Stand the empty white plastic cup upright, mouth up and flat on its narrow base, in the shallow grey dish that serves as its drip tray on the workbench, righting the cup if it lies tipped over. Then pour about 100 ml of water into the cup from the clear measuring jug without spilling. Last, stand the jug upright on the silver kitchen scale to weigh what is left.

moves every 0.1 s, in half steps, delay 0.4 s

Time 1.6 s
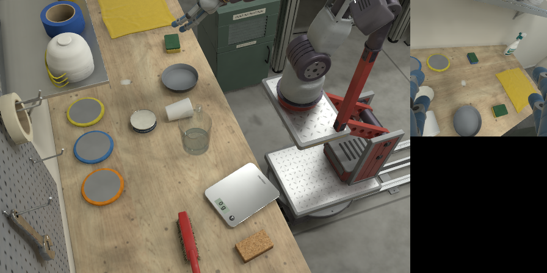C554 R479707524420551533513460591126t518426647i518574647m482574647r482426647e619658525

hold
R496512499501500496500t500504500i500496500m500496500r500504500
R488530496502500490500t500507500i500493500m500493500r500507500
R481556493498496477500t500510500i500491500m500491500r500509500
R475576492493494467500t500510500i500490500m500490500r500510500
R473588492488490460500t500508500i500490500m500490500r500510500
R471592491485488457500t500506500i500491500m500491500r500509500
R475588494478486460500t500505500i500496500m500496500r500504500
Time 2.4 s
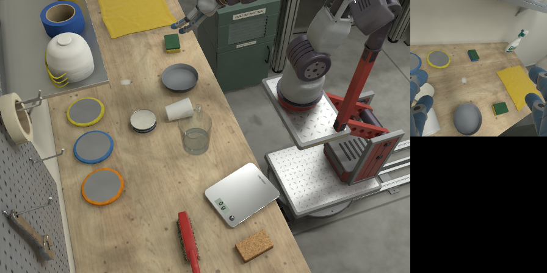C554 R477711524423554533511459591120t518432647i518568647m482568647r482432647e617658525

R475590494475486464500t500502500i500500499m500500499r500500499
R479590495472484471500t500503501i500488501m500488501r500512501
R477592492470484475500t500497500i500499500m500499500r500501500
R479592493467486481500t500500499i500500499m500500499r500500499
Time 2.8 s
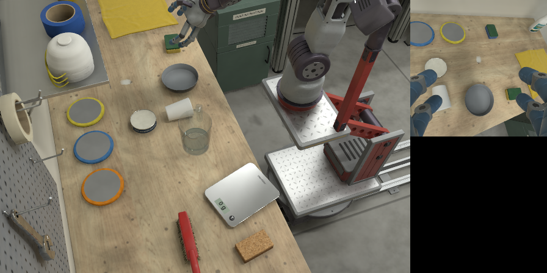C554 R473729522439576523494467594097t518443647i518556647m482556647r482444647e603654520

R481594493466486485500t500502499i500504499m500504499r500496499
R485596494467488491500
R485596494468492495500
R487594492470494499500
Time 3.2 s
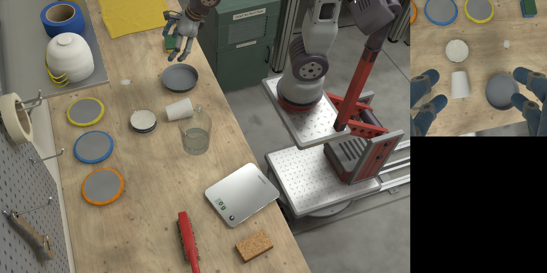C554 R468748520454589501479488597092t518444647i518551647m482551647r482449647e585653517

R489594492473496502500
R491596493477498502500
R493600493481500503500
R497598491486500502500
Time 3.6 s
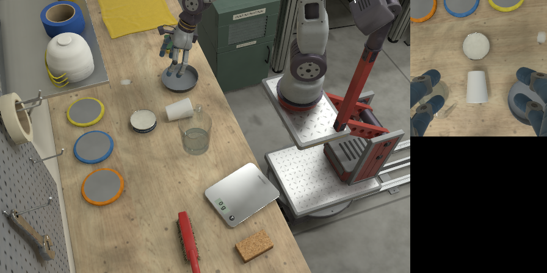C554 R465767518461589478473511596091t518446647i518554646m482554646r482446646e567654520

R501594492490500496500
R503574492495500493500
R503550492
R503524494
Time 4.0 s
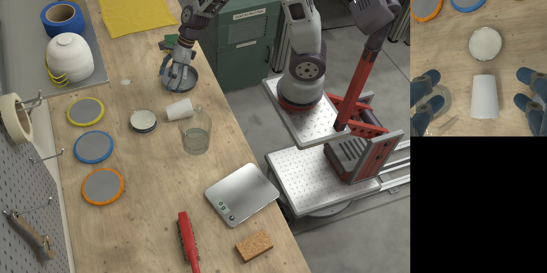C554 R464787516460585465471525592091t518446647i518554646m482554646r482446646e549660525

hold
hold
R502502502t500502500i500499500m500499500r500501500
R509510507t500505500i500496500m500496500r500504500
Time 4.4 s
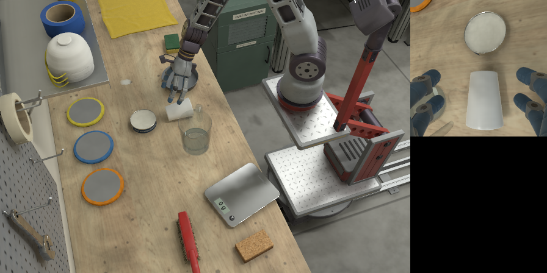C554 R464800515463585462472529591091t518446647i518554646m482554646r482446646e536666528

R516524513500502500500t500505500i500495500m500495500r500505500
R524546504t500502500
R526564492502502502500t500510500i500484500m500484500r500516500
R525568486t500499500i500498500m500498500r500502500
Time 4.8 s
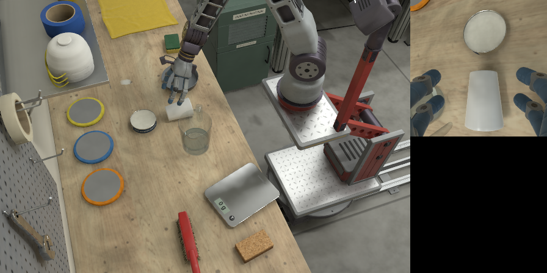C554 R465801515463585462472529592090t518447647i518554646m482554646r482446646e535666528

R518562489t500499500i500497500m500497500r500503500
R511548492i500506500m500506500r500494500
R507534495
R505516497
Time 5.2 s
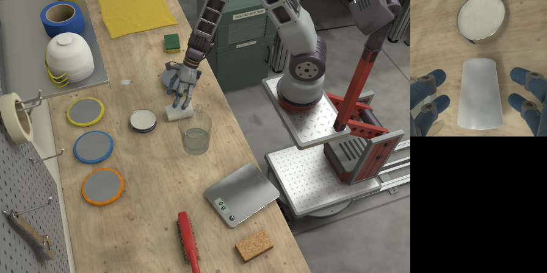C554 R469811515462585463473528592071t518455647i518543647m482543647r482457647e530670530

hold
hold
hold
Rt500502500i500498500m500498500r500502500
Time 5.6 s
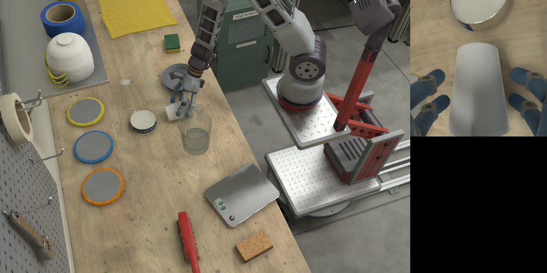C554 R471820513461584463473528592079t518452647i518547647m482547647r482453647e522676531

Rt500506500i500495500m500495500r500505500
hold
Ri500495500m500495500r500505500
Rt500504500i500495500m500495500r500505500
Rt500504500i500495500m500495500r500505500
Rt500505500i500495500m500495500r500505500
Rt500505500i500495500m500499500r500500499
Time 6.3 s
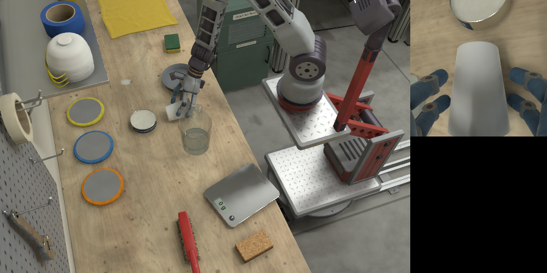C554 R471820513461584463473528592071t518457647i518544647m482544647r482456647e521676531

Rt500505500i500495500m500501500r500499500
Rt500505500i500495500
Rt500501500i500495500
Rt500502500i500497500m500496500r500504500
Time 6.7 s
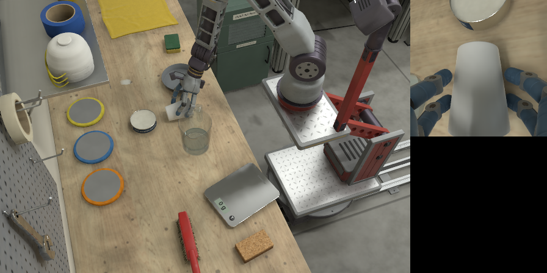C554 R471820513461584463473528592061t518461647i518539647m482540647r482459647e521676531

Rt500507498i500491498m500490499r500510499
Rt500511498i500486497m500484498r500516498
Rt500512498i500484497m500484498r500516498
Rt500511498
Rt500510498i500485497
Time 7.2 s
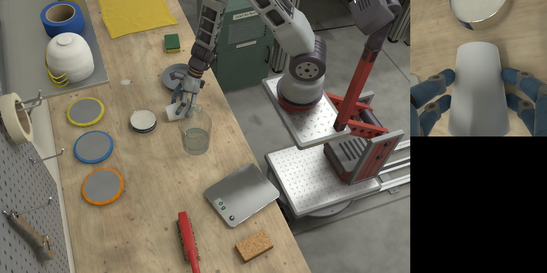C554 R471820513461584463473528592053t518465647i518535647m482540647r482459647e521676531

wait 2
R497482506498504500500
R496462512496510501500
R495450521486526500500
R494454525475540494500
R493460529467548489500
R495464530466550486500
R497468532464550486500
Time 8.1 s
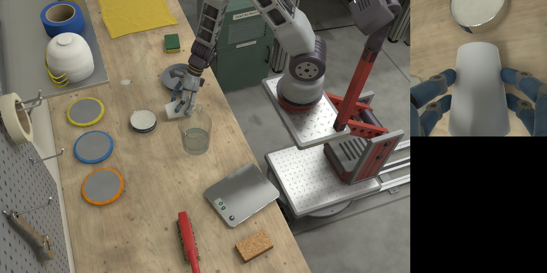C554 R471816514460584463476529592051t518467646i518533646m482539647r482461646e524674531

R497472532462550484500
R497474532462548484500
R499474534462548484500
R500476536462546482500
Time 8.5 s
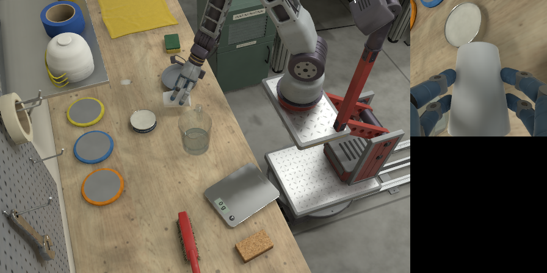C554 R470808520454579460506548588051t518467646i518533646m482539647r482461646e531670535

R498480536460546482500
R498484536460544482500
R500488538459544479500
R500490540459544479500
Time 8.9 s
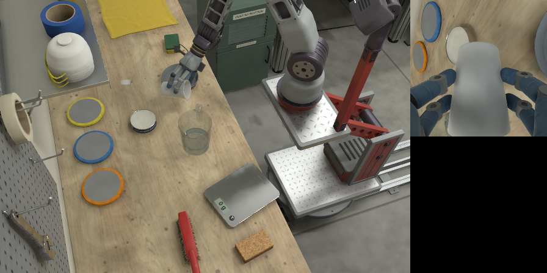C554 R469802526448574457539566565051t518467646i518533646m482539647r482461646e535669539

R500490540459544479500
R502492541459542477500
R504496541457540477500
R504502541457538477500
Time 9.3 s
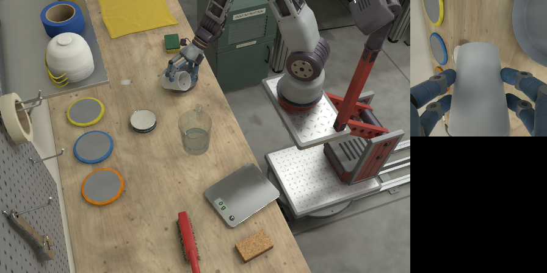C554 R469798534444569454563572529051t518467646i518533646m482539647r482461646e537669544

R504504541455538477500
R504506541455538475500
R504508539456538473500
R504512539456536473500
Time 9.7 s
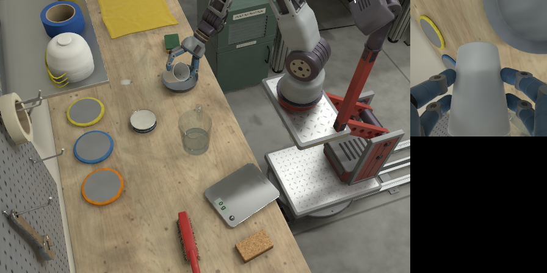C554 R469797542440564452577563488051t518467646i518533646m482539647r482461646e538670550

R504514539453534474500
R506520541457532475500
R506524537463528478500
R506528529474518484500
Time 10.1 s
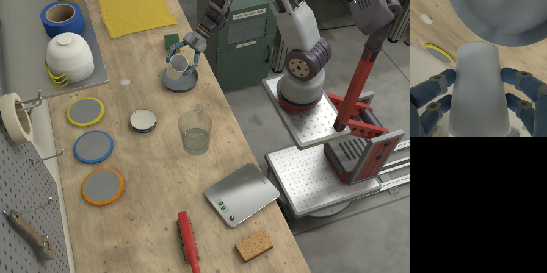C554 R470798550438560449578539451051t518467646i518533646m482539647r482461646e537674558

R505528519485510490500
R503518509
hold
hold
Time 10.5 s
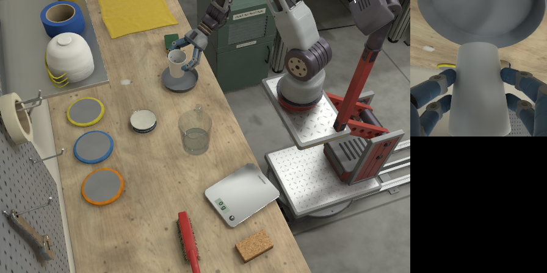C554 R471801558436555446568508428050t518467646i518533646m482539647r482461646e536679566

hold
R502518500
R504534501
R504542501498500500500
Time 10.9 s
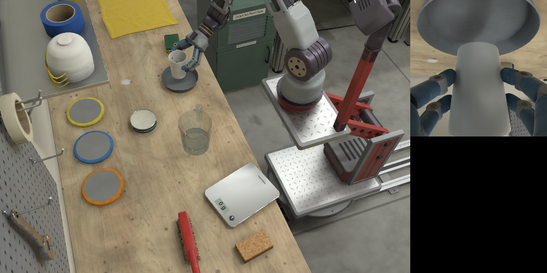C554 R471805560436555445565501424050t518467646i518533646m482539647r482461646e534683570

R504534499
R504530501
R502522500
R500512500
hold
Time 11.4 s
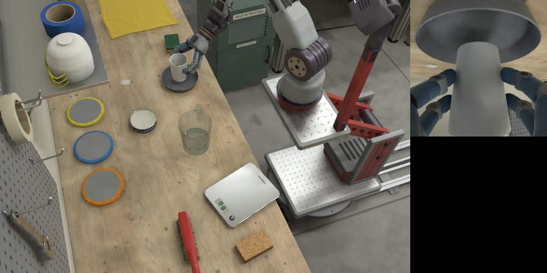C554 R472810560436554445565500424050t518467646i518533646m482539647r482461646e532687573

hold
R500502500
hold
Rt500506499i500489498m500489498r500511499
